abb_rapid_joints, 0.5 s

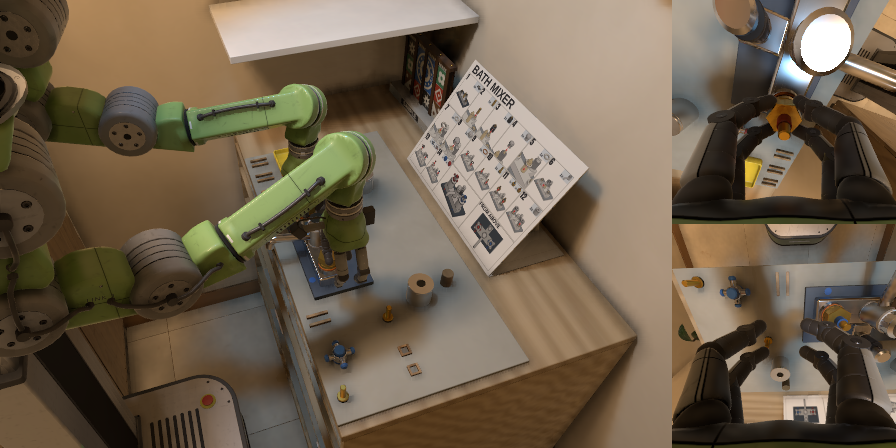R joints -12 -16 75 52 122 145 44, 487 -112 152, 0 0 -100, 0 100 0, 37, tips 18 -27 147, 18 26 147, -18 26 147, -18 -27 147. L joints -10 -22 86 33 40 -119 68, 487 128 92, 0 0 -100, -95 -31 0, 16, tips 19 17 146, 18 -16 146, -18 -16 146, -18 16 145. Torso joints 836. Base. Camera 280 -682 896, 22 66 -72, 95 -32 0
T_ROB_R: MoveAbsJ [-12.0,-15.9,75.0,52.5,122.0,145.1,44.2], vmax, fine, tool0;
T_ROB_R: g_MoveTo 37.0;
T_ROB_R: Set_thumb [18.2,-26.7,146.8];
T_ROB_R: Set_index [18.4,26.3,146.7];
T_ROB_R: Set_middle [-18.4,26.5,146.7];
T_ROB_R: Set_ring [-18.4,-26.5,146.7];
T_ROB_L: MoveAbsJ [-9.9,-21.9,86.0,32.5,40.2,-119.2,68.5], vmax, fine, tool0;
T_ROB_L: g_MoveTo 16.5;
T_ROB_L: Set_thumb [18.9,16.9,146.1];
T_ROB_L: Set_index [18.4,-15.6,145.7];
T_ROB_L: Set_middle [-18.4,-16.2,145.9];
T_ROB_L: Set_ring [-18.4,15.7,145.2];
Set_torso [836.2];
Set_base [0.0,0.0,0.0];

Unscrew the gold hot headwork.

T_ROB_R: MoveAbsJ [-11.9,-16.0,75.3,52.3,121.8,145.4,44.0], vmax, fine, tool0;
T_ROB_R: Set_index [18.4,26.9,146.9];
T_ROB_R: Set_middle [-18.4,26.2,147.1];
T_ROB_R: Set_ring [-18.4,-26.4,146.8];
T_ROB_L: MoveAbsJ [-9.8,-22.6,93.0,23.0,38.0,-114.6,126.8], vmax, fine, tool0;
T_ROB_L: g_MoveTo 2.3;
T_ROB_L: Set_thumb [18.9,11.8,144.0];
T_ROB_L: Set_index [18.4,-8.7,143.7];
T_ROB_L: Set_middle [-18.4,-9.3,143.9];
T_ROB_L: Set_ring [-18.4,9.6,143.2];
Set_torso [834.8];
Set_base [0.0,0.1,0.0];
